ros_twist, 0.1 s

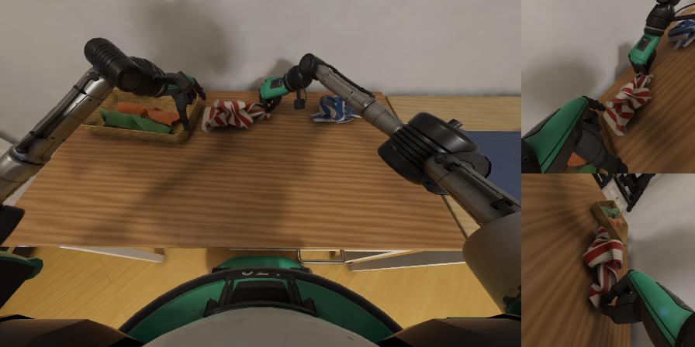R 675 -31 849, 30 4 -95, 15 98 9, 0, tips 13 41 125, 21 47 124, 6 43 69, -10 40 62, -21 40 56. L 537 187 949, 10 -3 -99, -96 26 -10, 72, tips 15 12 123, 15 -106 123, 6 -44 74, -10 -40 66, -21 -39 60. Base. Head 0 52. Camera 125 0 1284, 52 0 -86, 0 -100 0

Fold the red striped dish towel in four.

right_twist: {linear: {x: -0.007, y: -0.017, z: 0.040}, angular: {x: 0.00, y: 0.00, z: 0.00}}
right_gripper: {position: 0.000}
right_thumb: {thumb_x: 0.000, thumb_y: 0.000, thumb_z: 0.000}
right_index: {index_x: 0.000, index_y: 0.000, index_z: 0.000}
right_middle: {middle_x: 0.000, middle_y: 0.000, middle_z: -0.018}
right_ring: {ring_x: 0.000, ring_y: 0.001, ring_z: -0.016}
right_little: {little_x: 0.000, little_y: 0.000, little_z: -0.009}
left_twist: {linear: {x: 0.000, y: 0.000, z: 0.000}, angular: {x: 0.00, y: 0.00, z: 0.00}}
left_gripper: {position: 0.072}
left_thumb: {thumb_x: 0.000, thumb_y: 0.000, thumb_z: 0.000}
left_index: {index_x: 0.000, index_y: 0.000, index_z: 0.000}
left_middle: {middle_x: 0.000, middle_y: 0.000, middle_z: 0.000}
left_ring: {ring_x: 0.000, ring_y: 0.000, ring_z: 0.000}
left_little: {little_x: 0.000, little_y: 0.000, little_z: 0.000}
cmd_vel: {linear: {x: 0.000, y: 0.000}, angular: {z: 0.00}}
head: {pan: 0.00, tilt: 0.00}
